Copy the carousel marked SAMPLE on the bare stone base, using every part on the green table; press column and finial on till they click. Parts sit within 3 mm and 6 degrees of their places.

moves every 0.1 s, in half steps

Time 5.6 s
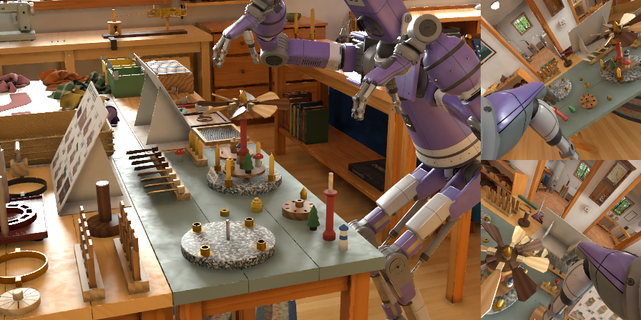C519 R496596751500600500405500469096t515488623i521606624m504606625r487607622e526598814 L582610651500600500595500531096t515512623i521394624m504394625r487393622e653618648

hold
R500496500 L500496500
R500488500e503488499 L502488501e500490500
R502476501e504478500 L502476501e502478501
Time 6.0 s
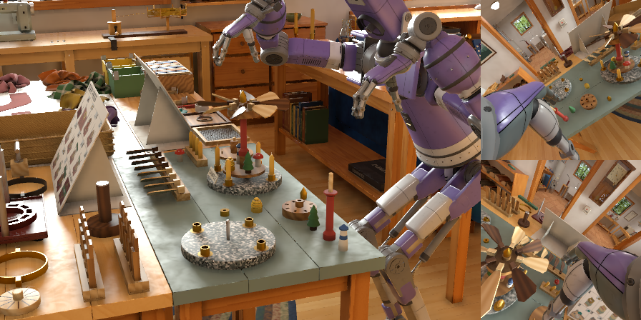C519 R496595751500600500405500469096t515488623i521606624m504606625r487607622e527597814 L582608651500600500595500531096t515512623i521394624m504394625r487393622e653617648

R502464501e505468498 L500466500e502466501
R502454501e506460496 L500456500e504456500
R500448500e508454493 L500448500499500502500e506446501
R500444500499500502500e508452493 L500444500e506442501
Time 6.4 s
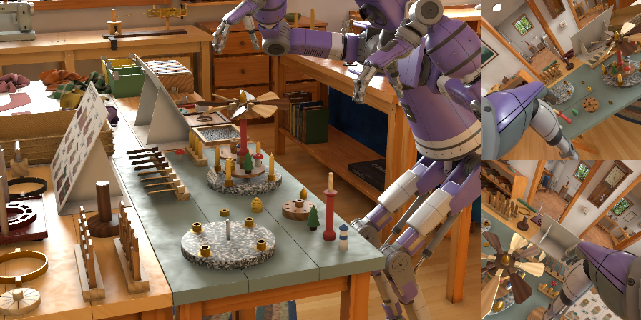C519 R497584751500600500405500469096t515488623i521606624m504606625r487607622e528589813 L582598651499600500595501531096t515512623i521394624m504394625r487393622e653607648

R501448498e507454494 L500448500e506446501
R500458500e506460496 L500456500e504454502
R500456500e506458496 L500458500e504454502
R500452500e506454496 L500452500e505450503
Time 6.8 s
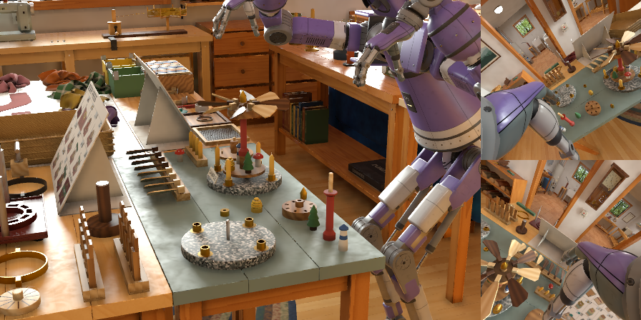C519 R497574751499600500405499469096t515488623i521606624m504606625r487607622e530579812 L582588651499600500595501531096t515512623i521394624m504394625r487393622e655596649

R500452500e506456496 L500454500e504448502
R500452500e507458494 L500454500e504450502
R500454500e507458494 L500454500e505450503
R502450501e509454495 L500450500e508446502
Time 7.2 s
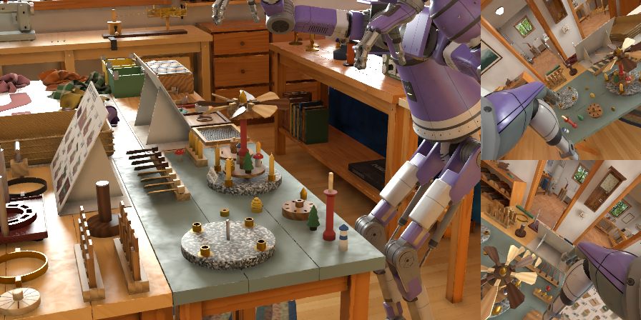C519 R497564751499600500405499469096t515488623i521606624m504606625r487607622e531570811 L582578651499600500595501531096t515512623i521394624m504394625r487393622e656585649

R502456501e508458497 L502456501e508452502
R500460500e508462497 L502460501e508456502
R500468500e508470497 L500468500e505466503
R500460500499500502500e511464496 L500460500e507458503
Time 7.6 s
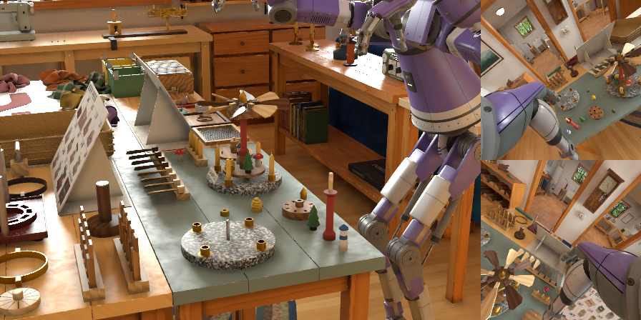C519 R497556751499600500405499469096t515488623i521606624m504606625r487607622e533562810 L583570651499600500595501531096t515512623i521394624m504394625r487393622e657576649

R500454500e512456497 L500454500e512448503
R500452500e513454495 L500452500e514442504
R500460500e514460493 L500460500e514448504
R498472499501500498500e515466496 L498468499e514454504
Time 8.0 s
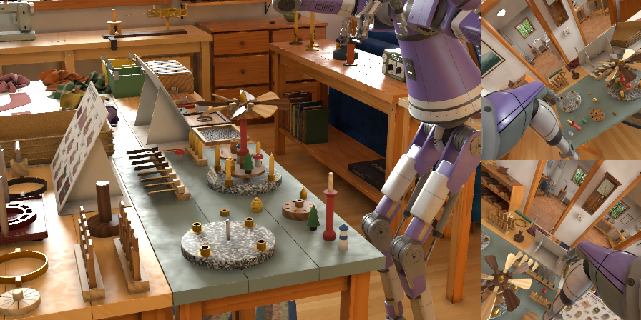C519 R497547751499600499405499469096t515488623i521606624m504606625r487607622e535553809 L583561651499600500595501531096t515512623i521394624m504394625r487393622e660565650

R496482498e514474498 L498480499e511466505
R496498498501500498500e510492493 L496492498501500498500e505482503
R498504499e503504493 L498500499e502494501
L498500499
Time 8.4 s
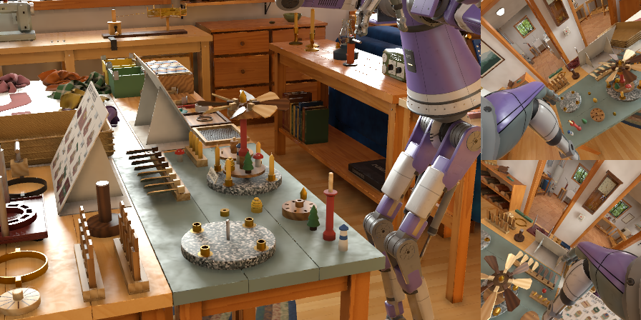C519 R496547751500600500405500469096t515488623i521606624m504606625r487607622e538551808 L582560651500600500595500531096t515512623i521394624m504394625r487393622e661560651

hold
L502496501
R500496500
B502500502
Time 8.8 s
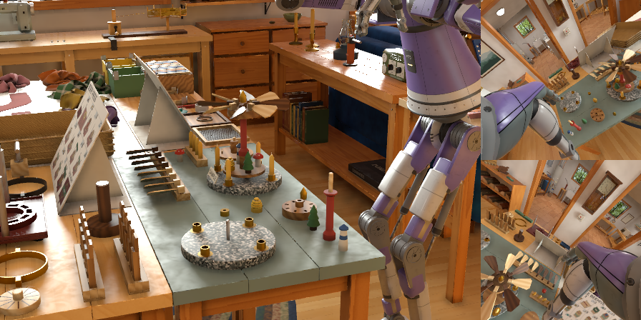C519 R496546751500600500405500469096t515488623i521606624m504606625r487607622e538551808 L582559651500600500595500531096t515512623i521394624m504394625r487393622e661560651

B509502508
B520505517
B531508526
B541510534
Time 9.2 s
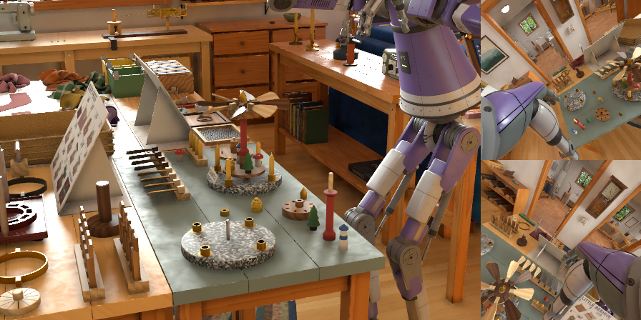C519 R490546738500600500407500464096t515488623i521606624m504606625r487607622e530551800 L582559643500600500593500536096t515512623i521394624m504394625r487393622e660560648

B549512541
B555514547
B561516552
B565517555
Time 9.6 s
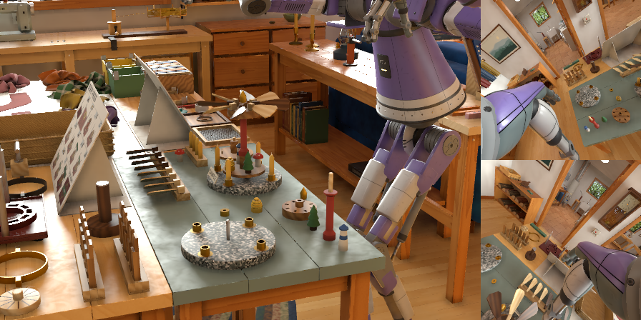C519 R477546703500600500413500451096t515488623i521606624m504606625r487607622e509551772 L580559622500600500587500549096t515512623i521394624m504394625r487393622e658560639

B566518556
B569519559
B567518558
B564517555
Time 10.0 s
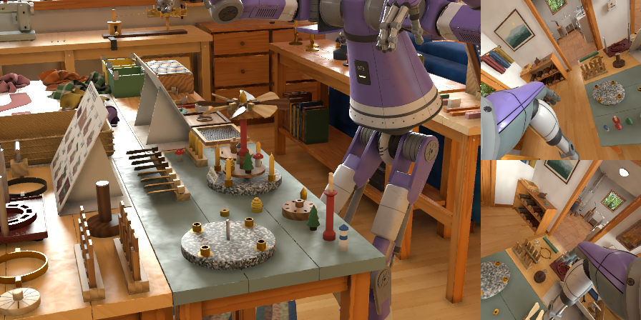C519 R467546660500600500422500437096t515488623i521606624m504606625r487607622e487551733 L583559597500600500578500563096t515512623i521394624m504394625r487393622e657560627

B559516551
B554514546
B547512540
B537509532
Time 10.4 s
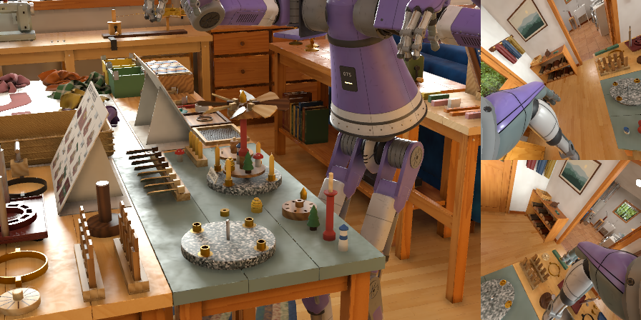C519 R465546626500600500431500428096t515488623i521606624m504606625r487607622e475551700 L588560578500600500569500572096t515512623i521394624m504394625r487393622e657560617

B528507525
B517504515
B507501506
hold
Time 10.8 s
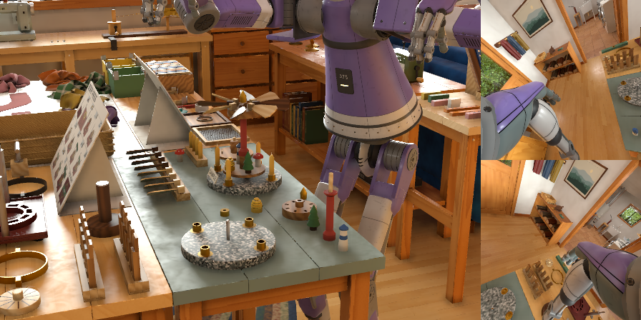C519 R465546616500600500434500425096t515488623i521606624m504606625r487607622e472551687 L590560573500600500566500575096t515512623i521394624m504394625r487393622e658560614

hold
hold
hold
hold
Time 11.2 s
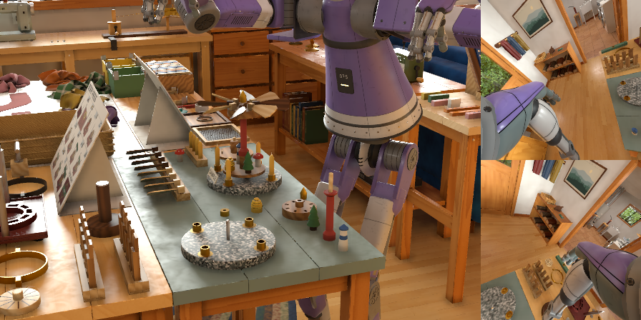C519 R465546617500600500434500425096t515488623i521606624m504606625r487607622e472551687 L590559574500600500566500575096t515512623i521394624m504394625r487393622e658560614

hold
hold
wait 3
Lr500502500
Li501500500m501500500r500520501
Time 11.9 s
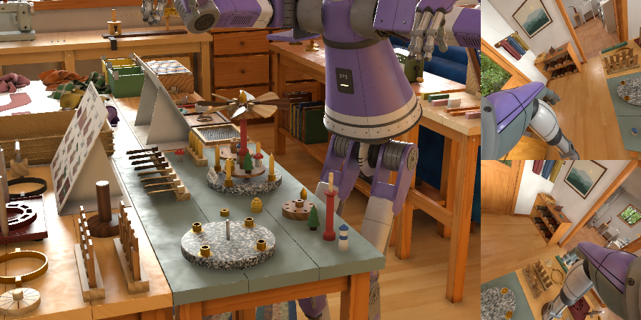C519 R465546617500600500434500425096t515488623i521606624m504606625r487607622e472551687 L590559574500600500566500575096t515512623i521394624m504394625r487394622e658560614

Li502500500m502500500r501551487
Li502500500r502562457
Lr502542447
Lr502515463
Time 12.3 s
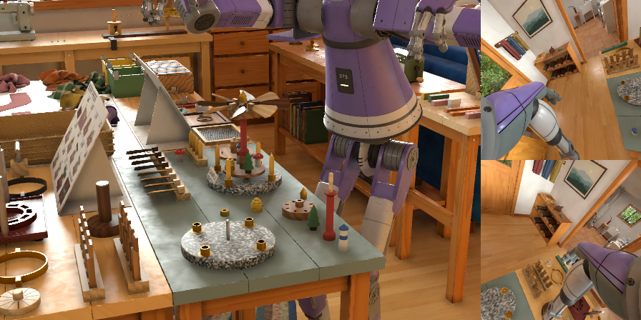C519 R465546617500600500434500425096t515488623i521606624m504606625r487607622e472551687 L590559574500600500566500575096t515512623i523394624m506394625r489459583e658560614

Lr501501488
Lr500500495
R500496500 Lr500499496
R494480504500498500500e497478507
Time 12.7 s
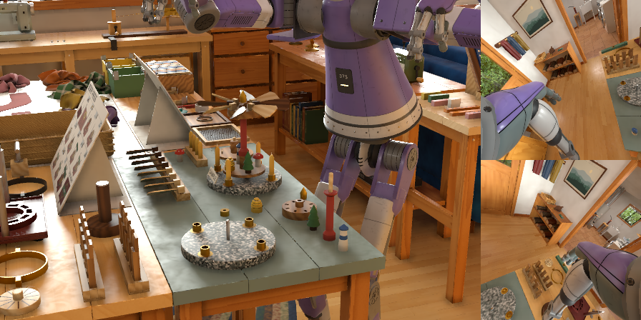C519 R465546617500600500434500425096t515488623i521606624m504606625r487607622e472551687 L590559574500600500566500575096t515512623i523394624m506394625r490460567e658560614

R483464512500494500500e490462522
R454472534500482500500e468464554
R424492555500470500500e451482583
R404526568501458498500e446516592
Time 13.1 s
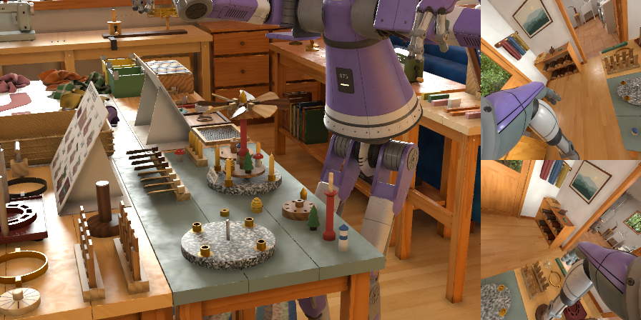C519 R457541623500600500443500418096t515488623i521606624m504606625r487607622e466544697 L590559574500600500566500575096t515512623i523394624m506394625r490460566e658560614

R405552566499450497500
R418576559498448499500
R430594551500448500500
R441602547500450500500
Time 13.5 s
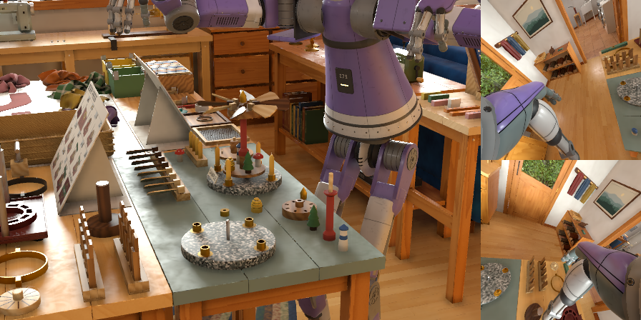C519 R439556635500600500477500403096t515488623i521606624m504606625r487607622e458556713 L590559574500600500566500575096t515512623i523394624m506394625r490460566e658560614

R450602541500456500500
R462592531500466500500
R476572520500476500500
R489556510502486501500
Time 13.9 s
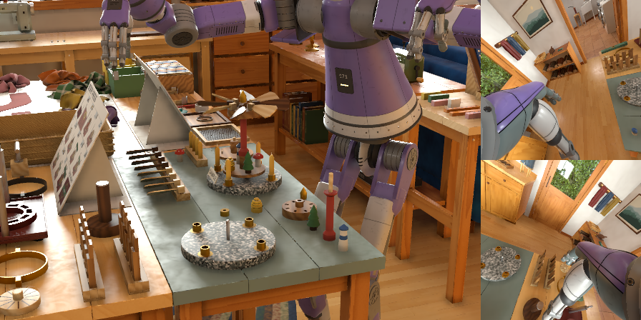C519 R430574642500600500503500400096t515488623i521606624m504606625r487607622e457566720 L590559574500600500566500575096t515512623i523394624m506394625r490460566e658560614

R496538505502494501500
R497522501
hold
hold
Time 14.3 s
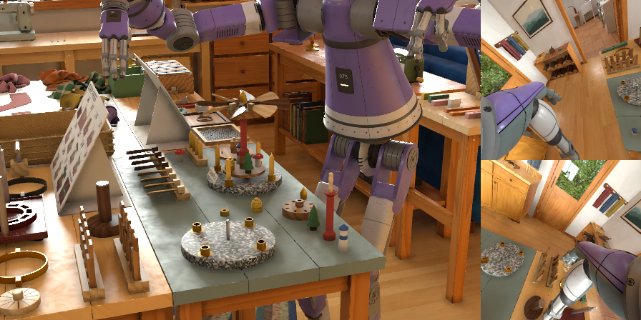C519 R430580643500600500506500400096t515488623i521606624m504606625r487607622e457568721 L590559574500600500566500575096t515512623i523394624m506394625r490460566e658560614

hold
L500502500
L496508498502500501500
L490518498505498503500
L483532494508496506500e486528491
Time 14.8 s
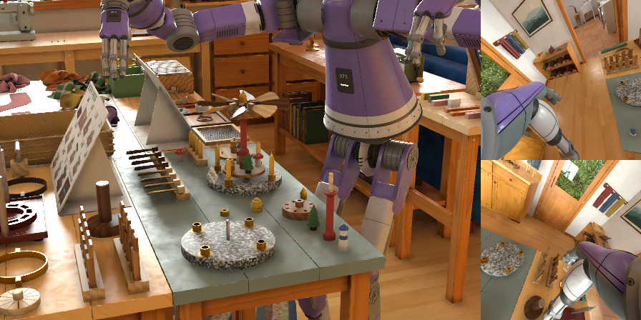C519 R430580643500600500505500400096t515488623i521606624m504606625r487607622e457568721 L589562574499600502566499575096t515512623i523394624m506394625r490460566e658561614

L472544494512496508500e476544485
L458556496515498509500e470552484
L443564500520498509500e460558481
L424570507520500509500e447562477
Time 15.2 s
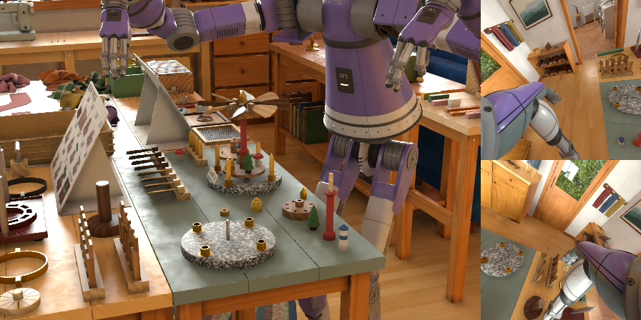C519 R430579643500600500505500400096t515488623i521606624m504606625r487607622e457568721 L579574574492599515565494576096t515512623i523394624m506394625r490460566e651571610

L405574515520502509500e435564474
L385570528518506508500e421562475
L367562544516510508500
L355552561515514507500
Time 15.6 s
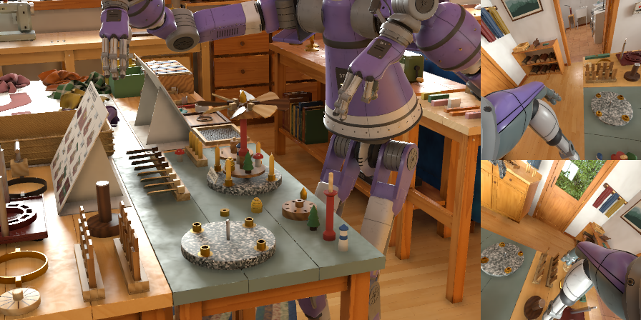C519 R430579643500600500505500400096t515488623i521606624m504606625r487607622e457568721 L553588581488595528569487571096t515512623i523394624m506394625r490460566e635583605

L344546580512518503500e381538476
L343530595505520503500e375522479
L347518610499522502500e372508487
L352508625494526499500e367496496
